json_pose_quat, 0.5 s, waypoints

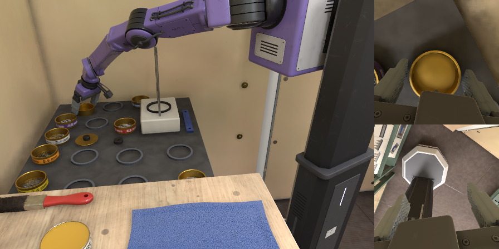R 290 -80 1126, 0 0 -100, 34 -94 0, 94. L 643 571 807, 40 22 -89, 49 -87 0, 88. Base. Camera -528 729 1339, 76 -42 -49, -48 -88 -1
{"right": {"position": [0.290, -0.080, 1.126], "rotation": [0.001, -0.985, -0.172, 0.001], "gripper": 0.094}, "left": {"position": [0.643, 0.571, 0.807], "rotation": [0.058, -0.940, -0.246, -0.227], "gripper": 0.088}, "base": [0.000, 0.000, 0.000]}

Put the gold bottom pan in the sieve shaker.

{"left": {"position": [0.642, 0.571, 0.807], "rotation": [0.062, -0.941, -0.245, -0.225], "gripper": 0.066}, "base": [0.000, 0.000, -0.001]}
